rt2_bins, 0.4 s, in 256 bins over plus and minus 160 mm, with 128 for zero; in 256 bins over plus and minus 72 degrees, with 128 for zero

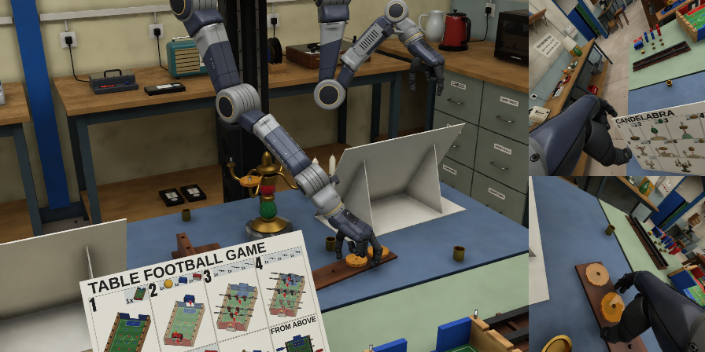R 539 46 24, 0 1 -100, 70 71 1, 73, tips 15 3 124, 24 91 125, 7 91 125, -10 40 66, -22 40 59. L 304 401 366, 1 0 -100, -88 -47 0, 43, tips 15 -7 124, 15 -87 126, 6 -44 74, -10 -40 66, -21 -39 60. Base. Camera 1673 -650 811, -86 34 -39, 38 92 -3

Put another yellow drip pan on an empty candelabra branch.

0 127 128 127 128 128 128 60 128 128 128 128 128 128 128 128 128 128 128 128 128 128 128 128 128 128 128 128 128 141 128 128 128 128 128 128 128 128 128 128 128 128 128 128 128 128 128 128
